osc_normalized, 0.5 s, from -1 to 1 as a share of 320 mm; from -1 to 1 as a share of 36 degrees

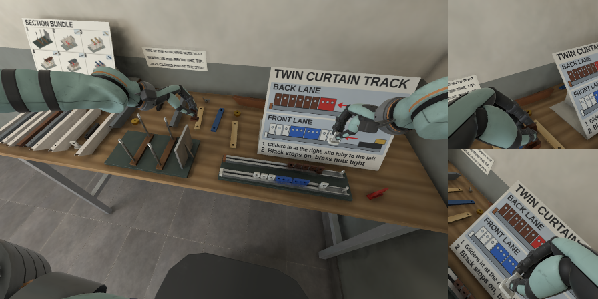R 478 -195 217, 4 14 -99, 99 13 6, 1, tips 13 33 104, 18 47 105, 3 46 105. L 494 191 221, 5 -61 -79, -99 7 -12, 0, tips 13 -33 105, 18 -47 105, 3 -45 105. Base. Head 12 46. Camera 124 17 547, 60 14 -78, 20 -98 -2

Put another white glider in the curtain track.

[-0.089, -0.143, -0.251, -0.048, 0.184, -0.049, 1.00, 0.000, 0.000, 0.000, 0.000, 0.000, 0.000, 0.000, 0.000, 0.000, -0.001, -0.001, 0.000, 0.000, 0.000, 0.000, 1.00, 0.000, 0.000, 0.000, 0.000, 0.000, 0.000, 0.000, 0.000, 0.000, 0.000, 0.000, 0.000, 0.000, 0.000]
